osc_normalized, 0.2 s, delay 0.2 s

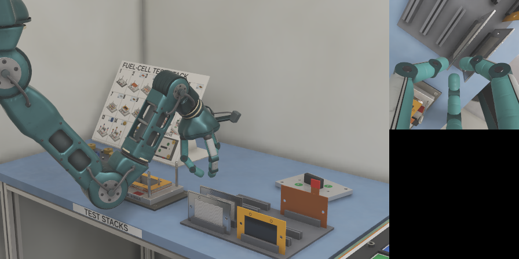R 547 -24 125, 18 -10 -98, -89 -44 -12, 19, tips 0 -18 152, 15 9 152, -15 9 152. Base. Camera -216 -1256 641, 49 83 -27, 86 -51 0

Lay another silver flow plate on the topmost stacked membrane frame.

[0.019, -0.071, -0.076, 0.003, 0.054, -0.060, 0.74, 0.000, 0.000, 0.000, 0.000, 0.000, 0.000, 0.000, 0.000, 0.000, 0.000, 0.000, 0.000]
